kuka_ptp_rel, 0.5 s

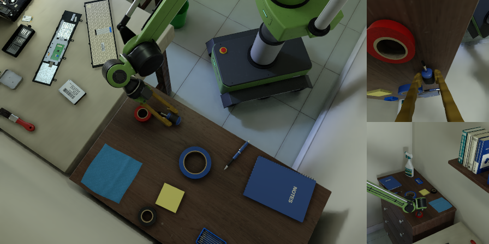R joints -25 47 127 41 106 71, 670 469 877, -52 46 -71, -65 -76 -1, 32. Torso joints 180. Camera 673 764 1826, -5 -27 -96, -98 22 -2

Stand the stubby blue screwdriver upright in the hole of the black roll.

PTP_REL {A1 -5.92, A2 -2.98, A3 -9.88, A4 -13.93, A5 -9.36, A6 -3.31}
GRIP(14.7)
